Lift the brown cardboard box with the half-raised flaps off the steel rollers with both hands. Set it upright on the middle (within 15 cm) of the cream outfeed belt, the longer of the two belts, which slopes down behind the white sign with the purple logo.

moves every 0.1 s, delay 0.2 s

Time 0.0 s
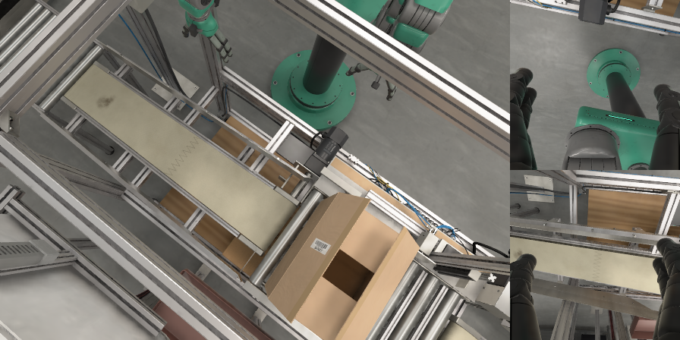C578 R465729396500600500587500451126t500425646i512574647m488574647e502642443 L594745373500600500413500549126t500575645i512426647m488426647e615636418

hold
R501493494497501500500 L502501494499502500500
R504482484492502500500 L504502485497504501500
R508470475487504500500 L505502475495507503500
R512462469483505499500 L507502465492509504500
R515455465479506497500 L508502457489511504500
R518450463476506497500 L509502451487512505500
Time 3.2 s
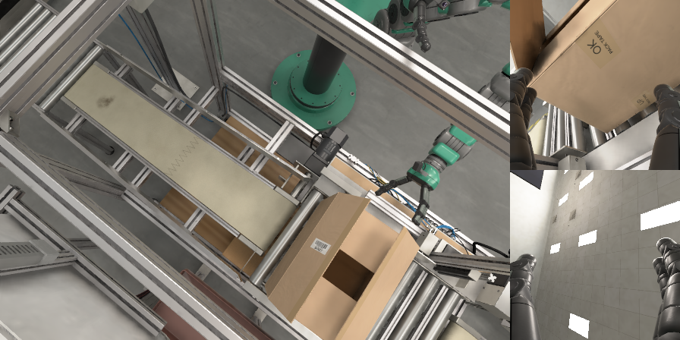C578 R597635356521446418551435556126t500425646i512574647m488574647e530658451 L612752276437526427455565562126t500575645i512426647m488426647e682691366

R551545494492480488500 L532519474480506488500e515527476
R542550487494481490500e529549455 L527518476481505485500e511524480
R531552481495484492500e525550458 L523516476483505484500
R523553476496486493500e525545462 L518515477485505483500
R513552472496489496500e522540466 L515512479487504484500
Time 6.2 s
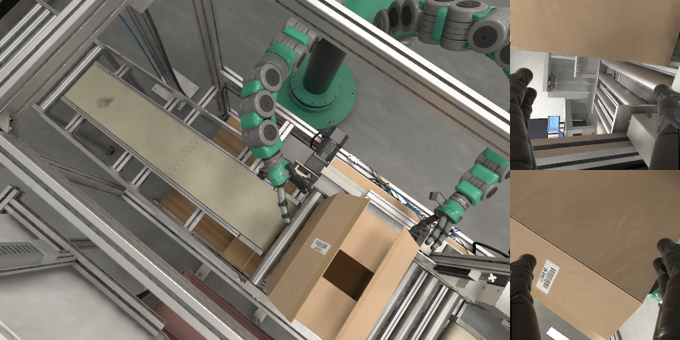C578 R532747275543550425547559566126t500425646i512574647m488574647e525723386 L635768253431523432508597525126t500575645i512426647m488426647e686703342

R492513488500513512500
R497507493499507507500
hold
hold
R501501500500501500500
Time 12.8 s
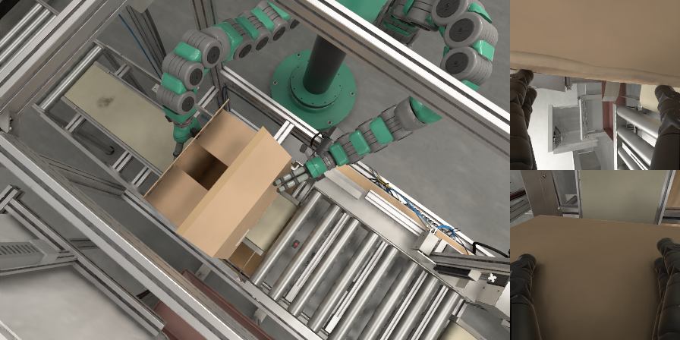C578 R449768323504592461559530575126t500425645i512574647m488575647e485722396 L522763294413525457521597514126t500576645i512426647m488426647e621698341

R468519525499506496500e478506518 L450516537499504500500
R472521522498506497500m500499499e484509517 L455519535498500500500
R479524517498506499500e494513514 L462525530498498500500t500494503
R488524511497507500500e505510509 L471528523
R502497498500500500500e500498499 L502498498500500500500t500493503
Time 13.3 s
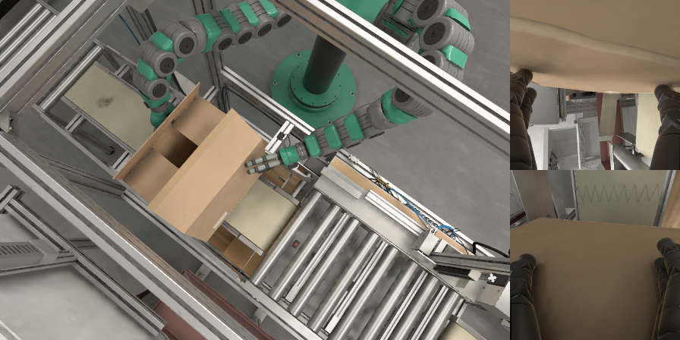C578 R428778338505592461560529574126t500425645i512574647m488575647e471727406 L501770309410528467525596513126t500576645i512426646m488426647e603702342

Rm500497502 L510486492i500499500
Rm500497502 Lt500497501
R501500500 L499502501500501501500t500503498i500501500
Lt500504498
R501499499 L500500499i500501500
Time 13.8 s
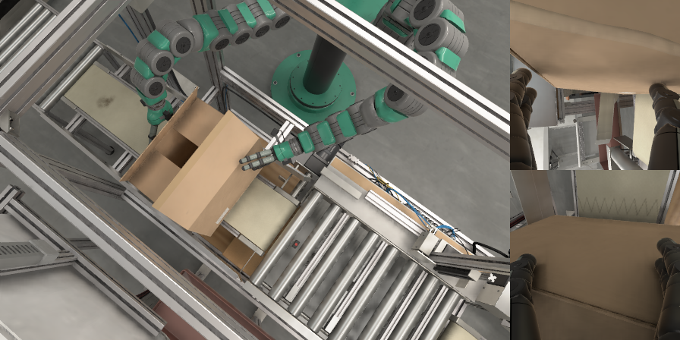C578 R426780340503592461558530575126t500425646i512574647m488575646e470729407 L499772311410529466526596513126t500570647i512425646m488426647e601703342

R499502500 L499500494t500504499
R498506502 L498501488t500503499
R496507503 L500505483503498504500t500501500
R493506504m500498501 L501509482507496508500t500499500
R487497503498502505500m500499500 L500511481508496509500
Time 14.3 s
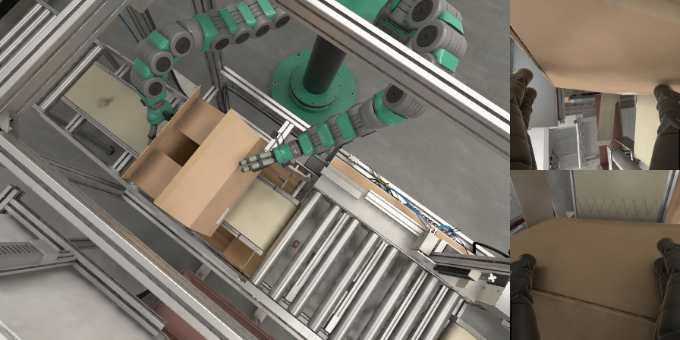C578 R425782340504592461560529575126t500425646i512574647m488574646e470729407 L498772308410528467525596513126t500576645i512426646m488426647e600704341

R482486500496504512500m500501500 L497513480505497508500
R480477496494505516500e518504504 L494512480501498507500
R480473495494505517500e517503503 L491511482498499504500
R480469492494504517500e514503502 L488510483495500501500
R480464488492504517500e510503500 L486508484493501499500
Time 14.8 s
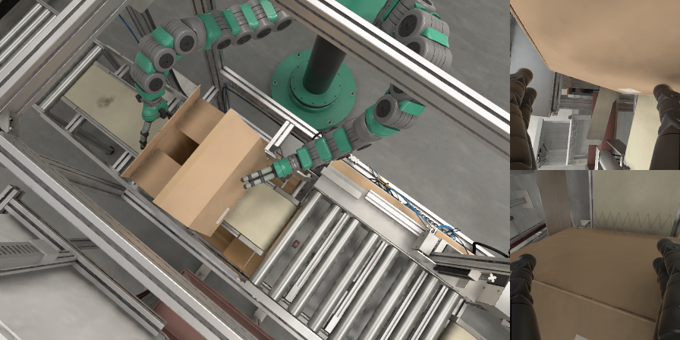C578 R418777340489589456558542570126t500425646i512574647m488574647e473731409 L497778298408518465511597522126t500575645i512426646m488426647e596714336

R479462487492504517500e506502500 L484506488492502496500
R477461487491503517500e503502500 L483506491492502495500
R476460489491503516500e502501501 L483506494495501496500
R476458492491503516500e508493498 L482507499499501497500
R477457495491504516500e511492498 L483506504
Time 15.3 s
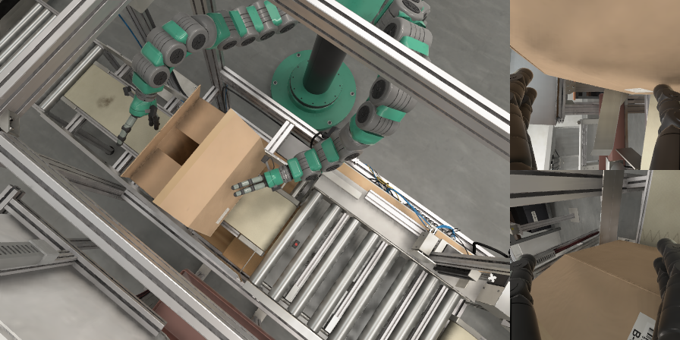C578 R406758334461575446546566559126t500425646i512574647m488574647e476732409 L489782291407517467514598511126t500575645i512426646m488426647e585718333

R476456498490505517500e507498500 L484504508
R476456500490506516500e502503501 L482503511500500500500
R478457500490506516500e500504500 L479504514
R480459499489506516500 L478504515
R481463497489505515500 L478504515
